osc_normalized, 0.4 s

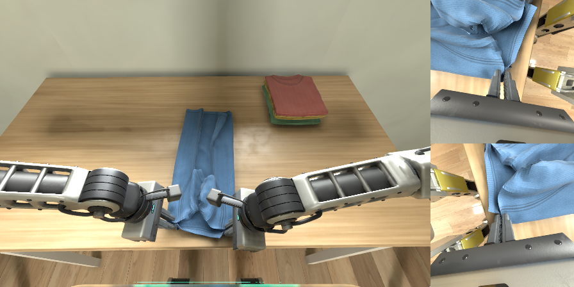R 221 -36 818, 0 31 -95, 100 -5 -2, 3. L 239 114 818, 0 -31 -95, -100 5 -2, 8. Base. Head 0 54. Camera 112 0 1325, 58 0 -81, 0 -100 0

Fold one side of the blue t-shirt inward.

[0.009, 0.002, 0.000, 0.000, 0.000, 0.000, 0.96, 0.011, -0.005, -0.006, 0.000, 0.000, 0.000, 0.84, 0.000, 0.000, 0.000, 0.000, 0.000]
